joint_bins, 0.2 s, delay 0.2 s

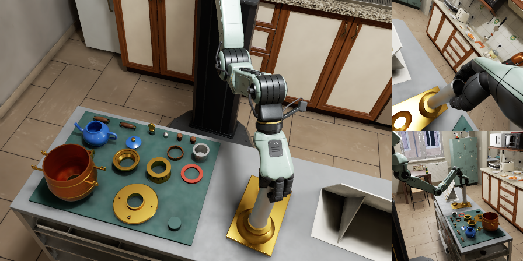R joints -27 46 81 1 -90 -1, 726 358 275, 0 0 -100, 88 48 0, 44, tips 16 24 148, 32 86 150, 8 87 150, -13 52 68. Torso joints 691. Base. Camera 1274 299 1093, -61 -18 -77, -33 94 4

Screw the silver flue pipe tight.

122 128 127 107 125 155 63 129 129 128 128 128 128 128 128 128 128 128 128 128 128 128 128
